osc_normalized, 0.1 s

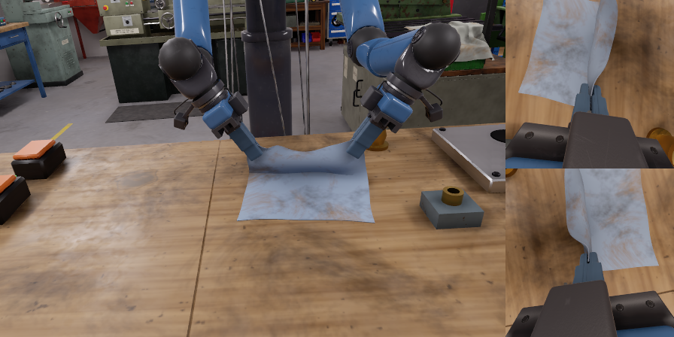R 602 -59 76, 4 55 -84, 100 -8 0, 2. L 620 137 77, -5 -55 -84, -100 9 0, 6. Camera 1310 -47 402, -89 -2 -46, 1 100 -6

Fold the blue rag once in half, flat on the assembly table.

[0.000, 0.000, 0.000, 0.000, 0.000, 0.000, 0.97, 0.000, 0.000, 0.000, 0.000, 0.000, 0.000, 0.95]
